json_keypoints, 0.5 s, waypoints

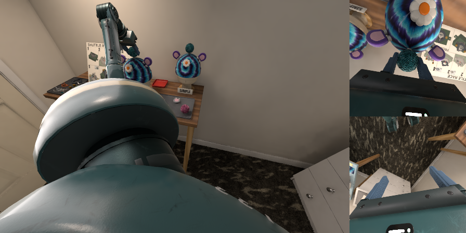R 417 0 1269, 0 0 -100, 0 100 0, 110. L 216 818 1134, 39 44 -81, -75 66 0, 48. Base. Head 61 44. Camera 69 71 1336, 35 62 -70, 87 -49 0
{"right": {"points": [416.7, -0.4, 1388.6, 416.7, -65.3, 1268.6, 416.8, 64.7, 1268.6]}, "left": {"points": [169.3, 765.2, 1231.1, 190.6, 841.1, 1134.4, 241.7, 795.7, 1134.2]}, "base": [0.0, 0.0, 0.000], "head": [1.063, 0.775]}

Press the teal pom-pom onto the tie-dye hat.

{"right": {"points": [416.6, -0.2, 1388.8, 416.6, -65.2, 1268.7, 416.7, 64.8, 1268.8]}, "left": {"points": [169.5, 765.9, 1231.8, 185.2, 845.7, 1134.4, 246.8, 791.0, 1134.3]}, "base": [0.0, 0.1, 0.000], "head": [1.061, 0.775]}
